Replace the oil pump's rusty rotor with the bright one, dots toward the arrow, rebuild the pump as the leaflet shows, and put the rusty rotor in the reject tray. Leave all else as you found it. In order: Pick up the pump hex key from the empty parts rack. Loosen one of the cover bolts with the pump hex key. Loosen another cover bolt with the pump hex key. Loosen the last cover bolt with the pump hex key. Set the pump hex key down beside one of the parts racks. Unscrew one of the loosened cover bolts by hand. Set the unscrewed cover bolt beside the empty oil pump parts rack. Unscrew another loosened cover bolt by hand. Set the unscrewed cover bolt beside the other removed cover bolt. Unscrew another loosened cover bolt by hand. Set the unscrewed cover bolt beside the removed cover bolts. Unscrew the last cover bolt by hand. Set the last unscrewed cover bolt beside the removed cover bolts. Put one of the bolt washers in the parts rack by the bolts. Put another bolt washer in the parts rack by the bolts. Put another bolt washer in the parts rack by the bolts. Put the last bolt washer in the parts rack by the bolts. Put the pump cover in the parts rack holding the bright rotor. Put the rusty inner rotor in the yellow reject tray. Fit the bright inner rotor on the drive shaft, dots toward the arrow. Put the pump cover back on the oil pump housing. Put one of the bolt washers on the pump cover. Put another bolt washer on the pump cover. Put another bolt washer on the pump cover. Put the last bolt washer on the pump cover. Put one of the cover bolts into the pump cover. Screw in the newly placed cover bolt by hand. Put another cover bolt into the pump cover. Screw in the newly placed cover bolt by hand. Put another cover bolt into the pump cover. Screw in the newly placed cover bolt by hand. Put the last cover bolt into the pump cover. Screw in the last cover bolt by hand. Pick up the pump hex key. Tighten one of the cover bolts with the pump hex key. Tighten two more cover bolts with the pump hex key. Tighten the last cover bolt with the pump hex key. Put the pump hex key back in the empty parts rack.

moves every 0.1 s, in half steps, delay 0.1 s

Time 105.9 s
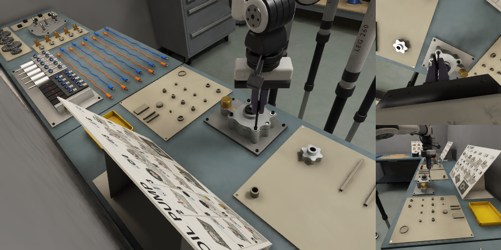C545 R530603360500600500401500515005e493542443

hold
hold
hold
R500498500
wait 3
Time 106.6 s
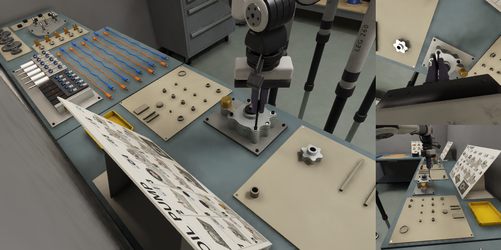C545 R530603360500600500401500515005e493542443

hold
hold
R500502500
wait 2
R500502500500496500500
R500502500500490500500
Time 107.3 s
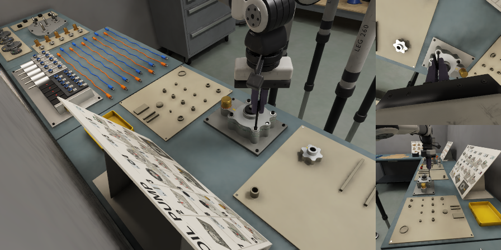C545 R530603360500600500401500515005e493542443

R500500500500486500500
R500500500500484500500
R500502500500484500500
R500502500500484500500
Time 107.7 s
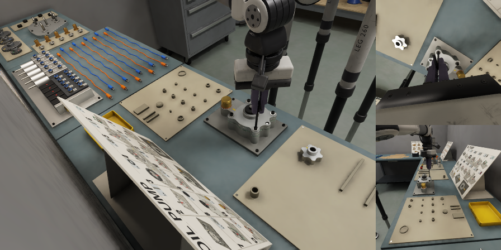C545 R530603360500600500400500504005e493543443

R500500500500484500500
R500500500500484500500
R500498500500506500500
hold
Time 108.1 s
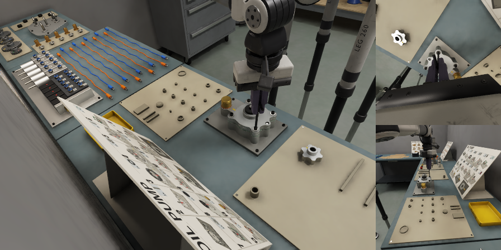C545 R530604360500600500400500494005e493543443

hold
R500500500
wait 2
R500502500
hold
R500502500
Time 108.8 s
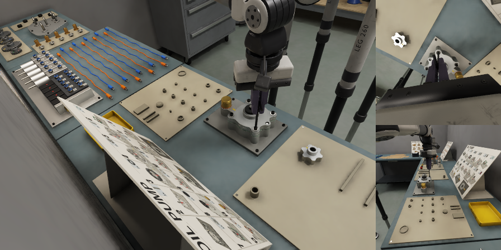C545 R530604360500600500400500499005e493543443

R500502500
hold
R500502500
hold
R500502500
hold
hold
R500504500
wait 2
R500506500
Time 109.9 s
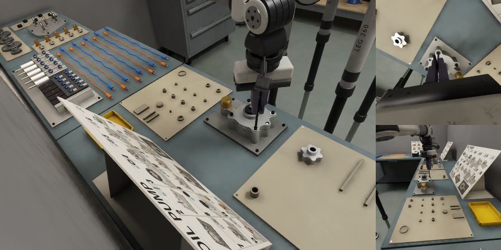C545 R530604360500600500400500499005e493543443

hold
R500506500500498500500
R500506500500492500500
R500506500500488500500
R500506500500486500500
hold
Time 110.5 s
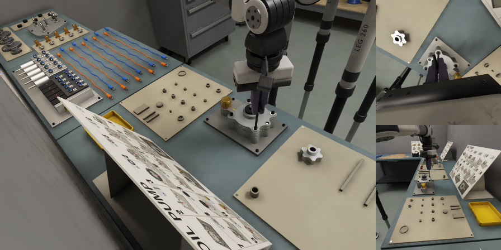C545 R530604360499600499400499493005e493543443

R500504500500500500500
R500504500500506500500
R500504500500508500500
R500504500500508500500
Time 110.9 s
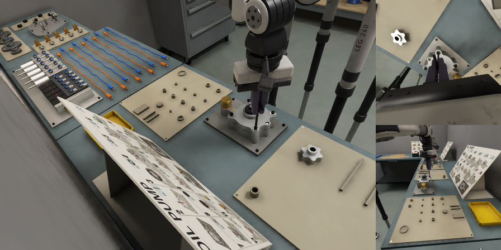C545 R530604360499600499400499493005e493544443

hold
R500502500
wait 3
R500504500500498498500
R500504500500496498500
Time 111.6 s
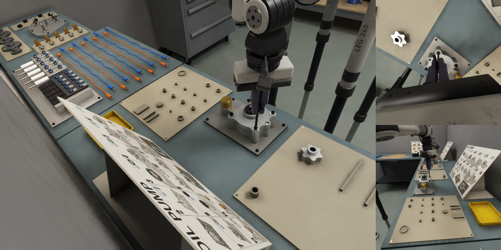C545 R530604360499600499400499496005e493543443

R500502498502494500500
R500502498502492500500
R500502500500494500500
hold
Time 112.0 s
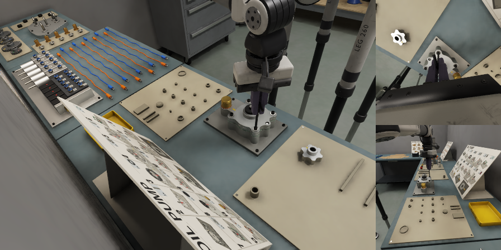C545 R530604360500600500400500492005e493543443

R500504500
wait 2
R500502500500498500500
R500502500500496500500
R500504500500494500500
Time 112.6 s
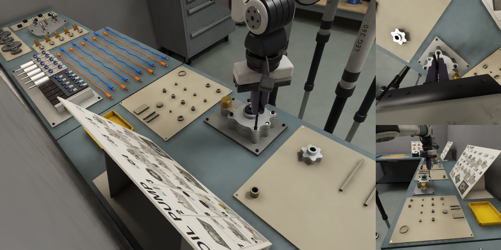C545 R530604360500600500400500490005e493544443

R500504500500492500500
R500502500500494500500
hold
R500502500500498500500
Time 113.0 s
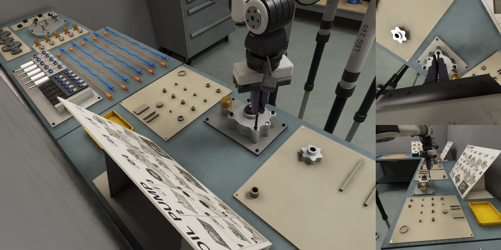C545 R530604360500600500401500486005e493544443

hold
hold
R500502500500498500500
R500504500500494500500
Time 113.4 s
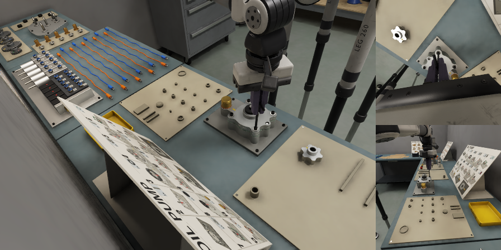C545 R530604360500600500401500485005e492544443

R500504500500492500500
R500502500500490500500
R500502500500492500500
hold
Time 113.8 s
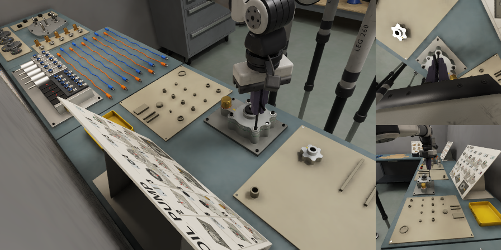C545 R530604360500600499402499479005e492544443

hold
hold
R500504500500496500500
R500504500500490500500
R500502500500486500500
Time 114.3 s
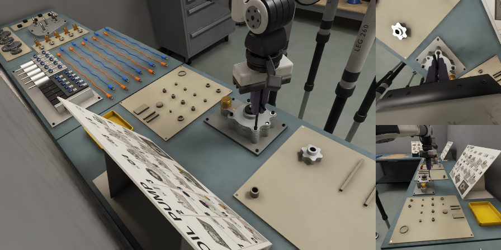C545 R530604360499600499403499477005e492544443

R500502498502486500500
R500502498502490500500
R500502500500494500500
hold
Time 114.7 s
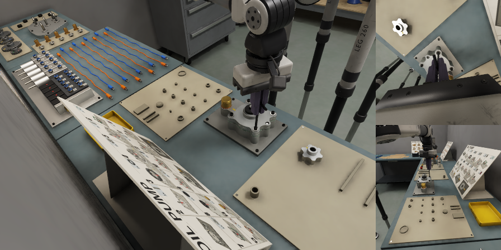C545 R530604360500600500405500469005e492545443

hold
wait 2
R500504500500490500500
R500502500500482500500
R500502500500478500500
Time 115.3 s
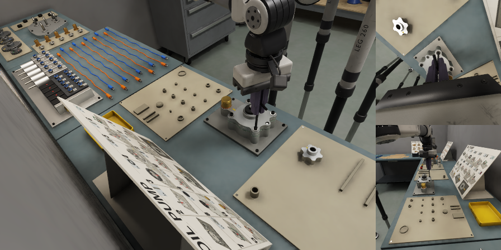C545 R530604360500600500406499465005e492545443

R500502500500478500500
R500504500500486500500
hold
hold
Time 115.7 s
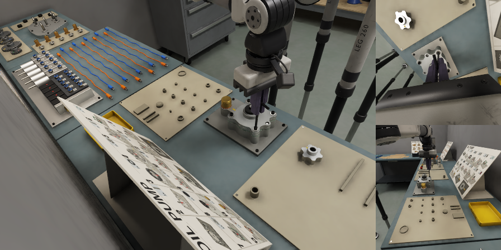C545 R530604360500600499412499453005e492546443

R500502500500496500500
R500502500500484500500
R500502500500472500500
R500504498502466500500
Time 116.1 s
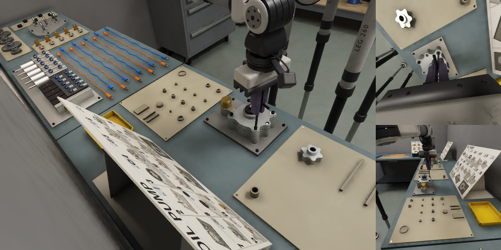C545 R530604360500600499414499448005e492546443

R500502498502468500500
R500502500500480500500
hold
hold
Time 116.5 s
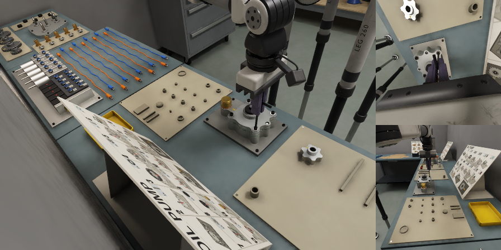C545 R530604360500600500427500432005e492547443

R500502500500496500500
R500504500500480500500
R500502500500462500500
R500502500500454498500
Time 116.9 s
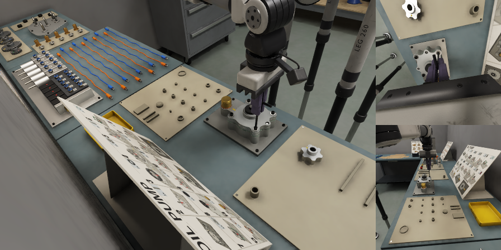C545 R530604360500600499431499427005e492548443

R500502500500456498500
R500502500500472500500
hold
hold
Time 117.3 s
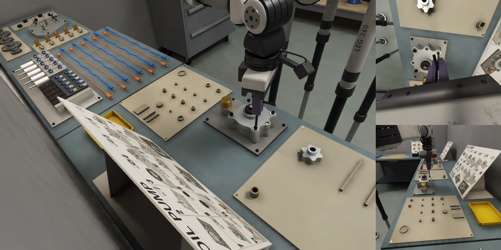C545 R530604360500600499455499411005e491550443

R500500500
R500498500
R500494500
R500490500
R500488500
R502488500
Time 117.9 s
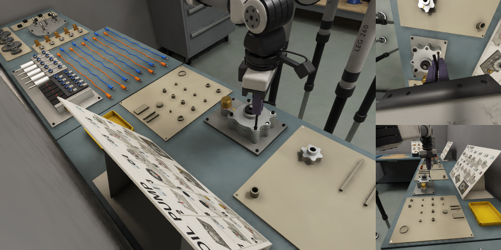C545 R530603360500600500455500411005e491549443

hold
hold
hold
R502500502500506500500
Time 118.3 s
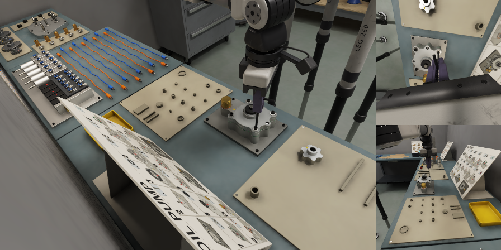C545 R530602360500600499455500411005e492549443

R504500504500514500500
R508500508500522500500
R510500512500530500500
R513500514500532500500
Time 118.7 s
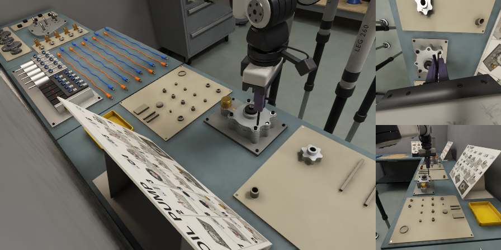C545 R531602362500600499444499417005e492548443

R512500512502534500500
R510500512502534498500
R513500514500534498500
R512500512500536500500
